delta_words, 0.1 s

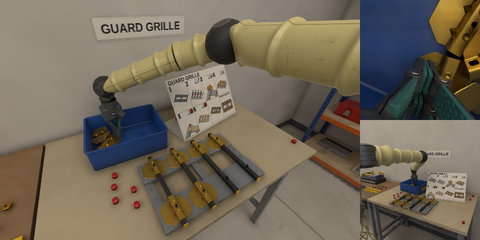R -297 511 611, 0 100 0, -78 0 -63, 0. Base. Camera 555, 1 58 81, 100 -1 0

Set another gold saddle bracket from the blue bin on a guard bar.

R left 1 down 3 near 1 B500500500
